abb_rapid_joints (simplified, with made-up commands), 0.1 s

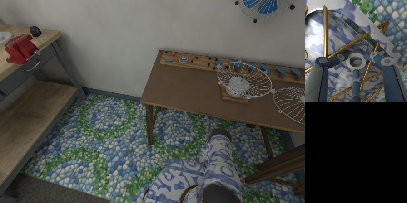R joints 15 112 3 114 4 -46 61, 156 -6 279, 0 0 -100, 17 -99 0, 45, tips 0 -31 146, 26 15 146, -27 16 146. Torso joints 381. Base. Camera 14 168 1399, 61 14 -78, 23 -97 0
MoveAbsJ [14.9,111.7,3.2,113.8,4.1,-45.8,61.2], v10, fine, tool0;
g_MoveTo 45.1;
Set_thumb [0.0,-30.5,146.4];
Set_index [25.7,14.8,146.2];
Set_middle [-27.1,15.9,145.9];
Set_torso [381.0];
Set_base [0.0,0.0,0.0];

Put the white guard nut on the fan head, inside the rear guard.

MoveAbsJ [14.9,111.4,3.2,114.3,4.2,-46.0,61.2], v20, fine, tool0;
g_MoveTo 29.5;
Set_thumb [0.0,-13.8,140.6];
Set_index [6.4,3.3,137.7];
Set_middle [-6.5,4.2,137.3];
Set_base [-0.1,0.0,0.0];
